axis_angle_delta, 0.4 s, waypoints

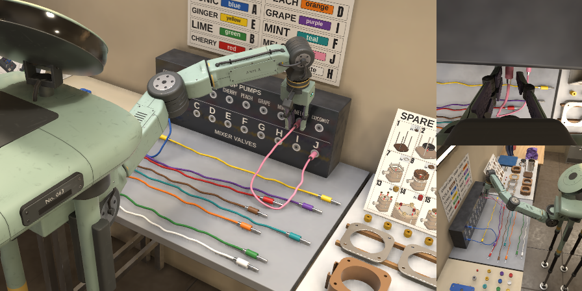R 869 -216 176, 24 1 -97, 5 -100 0, 28. Base. Camera -423 -712 923, 73 43 -52, 53 -85 4

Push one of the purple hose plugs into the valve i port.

position: -1.0 -0.6 4.0; rotation: 0.00 -0.01 -1.00 10.8
base: 0.0 0.0 0.0
